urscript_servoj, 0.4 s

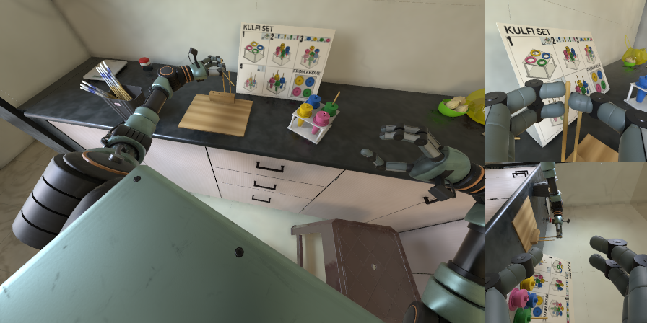R joints 22 23 107 112 -84 -52, 479 -102 251, 0 100 0, 0 0 100, 52, tips 0 -35 146, 12 34 147, -12 34 147. L joints 26 49 64 127 -49 10, 687 490 190, 87 -48 0, -48 -87 0, 1, tips 0 10 129, 12 -8 130, -12 -8 130. Torso joints 646. Base. Head 32 57. Camera 113 38 544, 46 29 -84, 53 -85 0
servoj([0.3887, 0.3938, 1.8627, 1.9469, -1.4609, -0.9118]) # right
rq_move(149) # right
set_thumb([0.000, -0.035, 0.146]) # right
set_index([0.012, 0.034, 0.147]) # right
set_middle([-0.012, 0.034, 0.147]) # right
servoj([0.4507, 0.8560, 1.1252, 2.2114, -0.8488, 0.1789]) # left
rq_move(253) # left
set_thumb([0.000, 0.010, 0.129]) # left
set_index([0.012, -0.008, 0.130]) # left
set_middle([-0.012, -0.008, 0.130]) # left
set_torso([0.646])
set_base([0.000, 0.000, 0.0000])
set_head([0.5571, 0.9948])

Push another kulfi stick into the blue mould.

rq_move(148) # right
set_thumb([0.000, -0.036, 0.146]) # right
set_index([0.012, 0.035, 0.147]) # right
set_middle([-0.012, 0.035, 0.147]) # right
servoj([0.4513, 0.8828, 1.1680, 2.1990, -0.8319, 0.2347]) # left
rq_move(255) # left
set_thumb([0.000, 0.007, 0.127]) # left
set_index([0.012, -0.006, 0.129]) # left
set_middle([-0.012, -0.007, 0.129]) # left
set_base([0.000, 0.000, 0.0003])
